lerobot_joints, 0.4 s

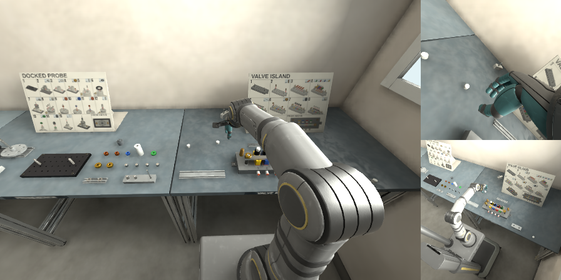R joints -8 3 0 104 -8 37 13, 517 63 107, 0 0 -100, 100 0 0, 27, tips 13 20 104, 18 59 105, 4 59 105. Torso joints 424. Base. Camera 22 156 550, 72 -2 -69, -3 -100 0
{"j1.pos": -8.4, "j2.pos": 3.1, "j3.pos": -0.3, "j4.pos": 104.1, "j5.pos": -8.3, "j6.pos": 36.6, "j7.pos": 13.4, "grip.pos": 33, "thumb_x.pos": 12.9, "thumb_y.pos": 19.9, "thumb_z.pos": 104.4, "index_x.pos": 18.1, "index_y.pos": 59.2, "index_z.pos": 105.3, "middle_x.pos": 3.6, "middle_y.pos": 59.1, "middle_z.pos": 105.0, "t1.pos": 424.0, "forward.pos": 0.0, "left.pos": 0.0, "turn_left.pos": 0.0}

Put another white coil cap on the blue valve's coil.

{"j1.pos": -19.5, "j2.pos": 16.2, "j3.pos": 2.5, "j4.pos": 92.1, "j5.pos": -22.0, "j6.pos": 38.6, "j7.pos": 35.1, "grip.pos": 33, "thumb_x.pos": 13.1, "thumb_y.pos": 20.2, "thumb_z.pos": 104.4, "index_x.pos": 18.1, "index_y.pos": 59.2, "index_z.pos": 105.3, "middle_x.pos": 3.7, "middle_y.pos": 59.1, "middle_z.pos": 105.0, "t1.pos": 424.0, "forward.pos": -0.2, "left.pos": 0.0, "turn_left.pos": 0.0}
